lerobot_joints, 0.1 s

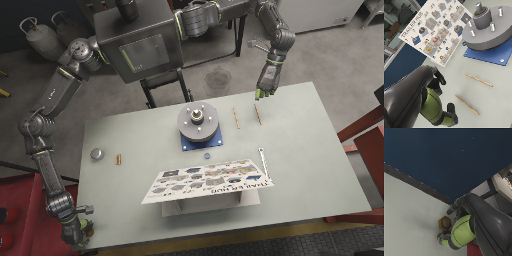R joints 74 52 -97 57 66 -35 42, 626 -477 867, 3 0 -100, 94 -34 3, 30, tips 15 15 124, 15 78 125, 6 44 75, -10 41 66, -22 39 60. L joints 120 111 -115 121 101 -66 -31, 321 406 1016, 0 1 -100, -76 65 0, 27, tips 16 -18 107, 16 -76 108, 7 -43 74, -10 -40 66, -21 -39 60. Torso joints 469. Base. Camera 714 67 1761, -41 2 -91, 29 95 -11
{"right_j1.pos": 74.0, "right_j2.pos": 52.2, "right_j3.pos": -96.7, "right_j4.pos": 56.7, "right_j5.pos": 66.1, "right_j6.pos": -35.0, "right_j7.pos": 41.8, "right_grip.pos": 32, "right_thumb_x.pos": 15.1, "right_thumb_y.pos": 15.4, "right_thumb_z.pos": 124.3, "right_index_x.pos": 15.3, "right_index_y.pos": 78.1, "right_index_z.pos": 124.9, "right_middle_x.pos": 6.2, "right_middle_y.pos": 43.6, "right_middle_z.pos": 74.5, "right_ring_x.pos": -10.0, "right_ring_y.pos": 40.6, "right_ring_z.pos": 66.2, "right_little_x.pos": -21.7, "right_little_y.pos": 39.4, "right_little_z.pos": 59.7, "left_j1.pos": 120.4, "left_j2.pos": 111.0, "left_j3.pos": -114.9, "left_j4.pos": 120.7, "left_j5.pos": 100.9, "left_j6.pos": -66.2, "left_j7.pos": -31.5, "left_grip.pos": 28, "left_thumb_x.pos": 15.7, "left_thumb_y.pos": -17.7, "left_thumb_z.pos": 106.8, "left_index_x.pos": 16.2, "left_index_y.pos": -76.3, "left_index_z.pos": 107.6, "left_middle_x.pos": 6.5, "left_middle_y.pos": -43.4, "left_middle_z.pos": 73.8, "left_ring_x.pos": -9.8, "left_ring_y.pos": -40.3, "left_ring_z.pos": 65.6, "left_little_x.pos": -21.4, "left_little_y.pos": -39.3, "left_little_z.pos": 60.0, "t1.pos": 469.0, "forward.pos": 0.0, "left.pos": 0.0, "turn_left.pos": 0.0}

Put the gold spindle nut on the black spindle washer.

{"right_j1.pos": 73.5, "right_j2.pos": 51.8, "right_j3.pos": -96.6, "right_j4.pos": 56.1, "right_j5.pos": 66.1, "right_j6.pos": -34.5, "right_j7.pos": 41.8, "right_grip.pos": 32, "right_thumb_x.pos": 14.4, "right_thumb_y.pos": 15.0, "right_thumb_z.pos": 124.3, "right_index_x.pos": 15.3, "right_index_y.pos": 78.1, "right_index_z.pos": 124.9, "right_middle_x.pos": 6.2, "right_middle_y.pos": 43.5, "right_middle_z.pos": 74.8, "right_ring_x.pos": -10.0, "right_ring_y.pos": 40.7, "right_ring_z.pos": 66.4, "right_little_x.pos": -21.2, "right_little_y.pos": 39.7, "right_little_z.pos": 59.7, "left_j1.pos": 120.4, "left_j2.pos": 111.0, "left_j3.pos": -114.9, "left_j4.pos": 120.7, "left_j5.pos": 100.9, "left_j6.pos": -66.2, "left_j7.pos": -31.4, "left_grip.pos": 29, "left_thumb_x.pos": 15.6, "left_thumb_y.pos": -17.3, "left_thumb_z.pos": 107.1, "left_index_x.pos": 16.4, "left_index_y.pos": -76.8, "left_index_z.pos": 107.6, "left_middle_x.pos": 6.5, "left_middle_y.pos": -43.5, "left_middle_z.pos": 73.1, "left_ring_x.pos": -9.8, "left_ring_y.pos": -40.3, "left_ring_z.pos": 65.8, "left_little_x.pos": -21.2, "left_little_y.pos": -39.5, "left_little_z.pos": 59.6, "t1.pos": 469.0, "forward.pos": 0.0, "left.pos": -0.1, "turn_left.pos": 0.0}
